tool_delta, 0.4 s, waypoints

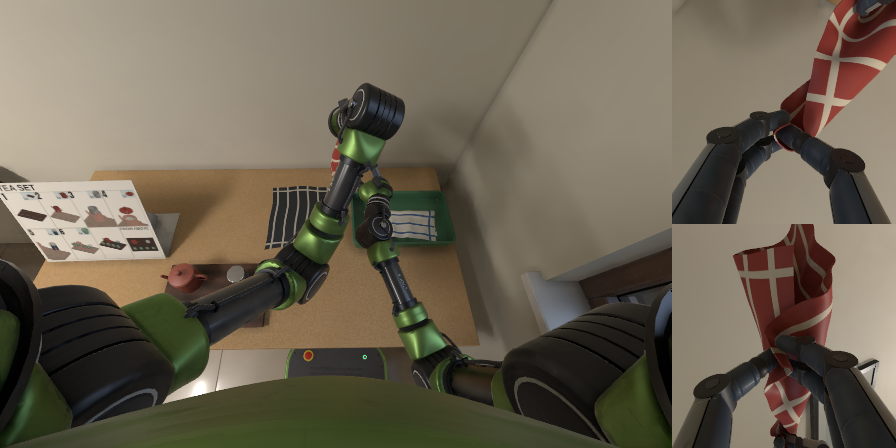R 57 596 533, -45 4 89, -89 0 -45, 0, tips 0 -9 144, 12 1 146, -12 0 145. L 58 440 558, 25 51 82, -90 44 0, 0, tips 0 2 144, 12 -3 146, -12 -1 147. Base. Camera 1655, 0 88 48, 100 0 0

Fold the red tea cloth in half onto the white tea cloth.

R508498495502501501500t500528482i500478486m500480488 L503505507508498461501t500473481i500523486m500524485 B500501500
